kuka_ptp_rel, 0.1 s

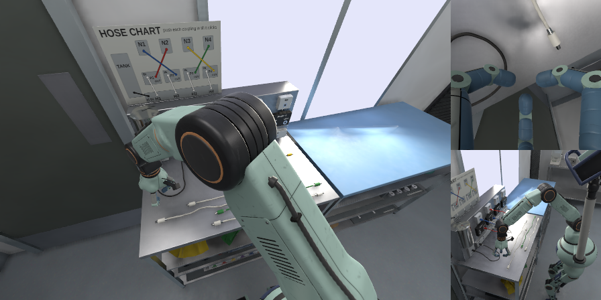R joints -36 35 89 0 45 -80, 451 349 106, 4 11 -99, -43 90 8, 28, tips 0 -22 132, 19 11 132, -19 11 133. Torso joints 291. Base. Head -15 45. Camera 50 189 696, 68 -18 -71, -26 -97 0

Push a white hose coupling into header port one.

PTP_REL {A1 -0.42, A2 0.12, A3 2.39, A4 0.90, A5 -2.19, A6 -1.69}
GRIP(28.4)
